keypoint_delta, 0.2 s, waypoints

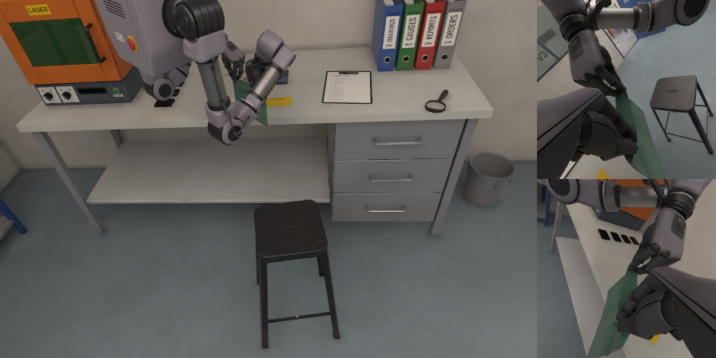R -110 671 1263, 0 100 -1, -54 0 84, 0, tips 13 40 125, 21 51 126, 5 50 126, -12 43 56, -28 40 51. L -199 670 1360, 0 100 0, -79 0 61, 0, tips 14 -39 126, 21 -51 126, 5 -49 125, -12 -43 55, -28 -40 51. Base. Camera 1773, -6 67 74, 100 9 0

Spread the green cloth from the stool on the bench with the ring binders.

R500500499499501501499501501t506538481i498482491m500483489r500500500l500500500 L500501500497501503504500497t506460480i498520490m500516489r500500500l500500500 B553566708
